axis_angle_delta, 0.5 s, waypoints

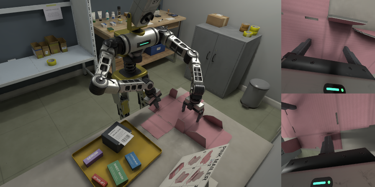R 365 -85 892, 18 35 -92, 7 -94 -34, 0. L 546 43 875, 0 0 -100, 100 -2 0, 106. Base. Camera 927 -754 1684, -58 53 -62, 65 76 4

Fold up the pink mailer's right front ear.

right position: -0.1 0.2 2.5; rotation: -0.79 -0.59 -0.17 6.1; gripper: 1.4
left position: -0.1 0.0 -0.9; gripper: 10.6
base: 0.0 0.0 0.0
